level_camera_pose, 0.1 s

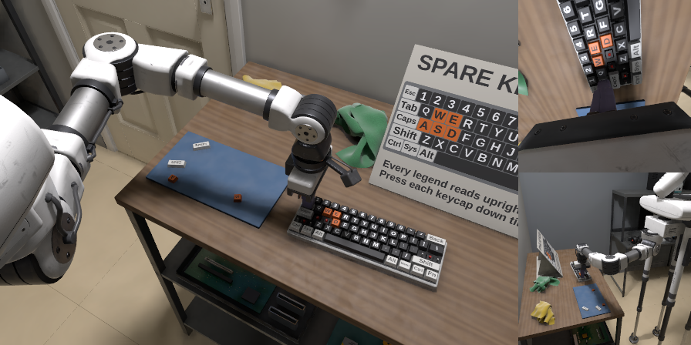R 65 709 537, 0 100 1, -44 1 -90, 0. Base. Camera 1571, -4 75 66, 100 5 0
R516677384500600501456501410000 B500500500

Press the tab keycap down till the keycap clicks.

R516678384500600500456500410000
